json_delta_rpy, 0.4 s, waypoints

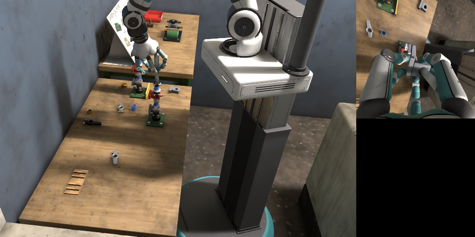R 332 -201 279, -36 -14 -92, -52 85 7, 45, tips 0 -33 146, 23 -8 147, 22 28 146, -13 19 145, -31 -10 146. Base. Camera 618 1004 937, -26 -76 -60, -96 28 6

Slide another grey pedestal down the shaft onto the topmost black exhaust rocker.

{"arm": {"position": {"x": 0.8, "y": 0.3, "z": -32.2}, "rotation": {"roll": -2.8, "pitch": 6.2, "yaw": -0.1}, "grip": 0.19, "thumb": {"thumb_x": 0.0, "thumb_y": 3.3, "thumb_z": -0.9}, "index": {"index_x": -6.5, "index_y": 4.7, "index_z": -3.2}, "middle": {"middle_x": -7.0, "middle_y": -4.8, "middle_z": -1.9}, "ring": {"ring_x": 3.9, "ring_y": -2.8, "ring_z": -1.4}, "little": {"little_x": 4.6, "little_y": 1.5, "little_z": -1.2}}, "base": {"forward": -0.1, "left": 0.1, "turn_left": 0.0}}
